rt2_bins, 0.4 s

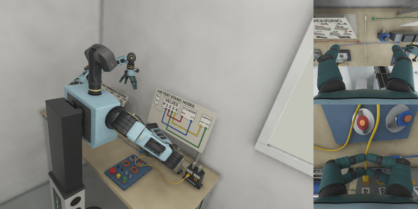R 376 -152 48, 4 0 -100, 0 100 0, 0, tips 19 -6 110, 19 8 110, -19 7 110, -19 -7 110. L 501 262 407, 0 0 -100, 0 -100 0, 112, tips 19 66 131, 19 -66 131, -19 -88 119, -19 87 120. Base. Camera -400 -767 856, 72 57 -39, 66 -73 15

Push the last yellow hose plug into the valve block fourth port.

0 129 128 128 128 128 128 255 128 128 128 128 128 128 128 127 128 128 128 128 128 128 128 128 128 128 0 128 128 128 128 128 128 128 128 128 128 128 128 128 128 128
